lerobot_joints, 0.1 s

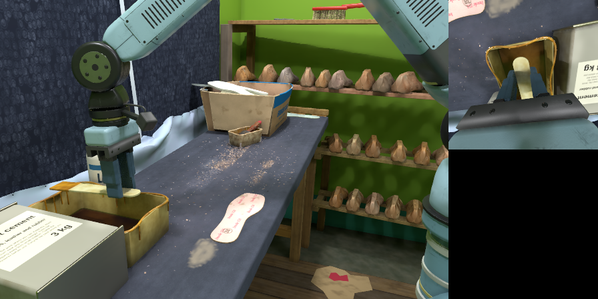R joints -65 37 3 92 0 55 23, 420 642 121, -5 -5 -100, -71 70 0, 30. Camera -236 721 403, 87 -38 -31, -40 -92 0
{"j1.pos": -65.2, "j2.pos": 37.5, "j3.pos": 3.3, "j4.pos": 91.6, "j5.pos": -0.5, "j6.pos": 54.8, "j7.pos": 22.9, "grip.pos": 32}

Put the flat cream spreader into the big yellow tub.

{"j1.pos": -65.2, "j2.pos": 38.0, "j3.pos": 3.3, "j4.pos": 92.0, "j5.pos": -0.5, "j6.pos": 53.9, "j7.pos": 22.9, "grip.pos": 1}
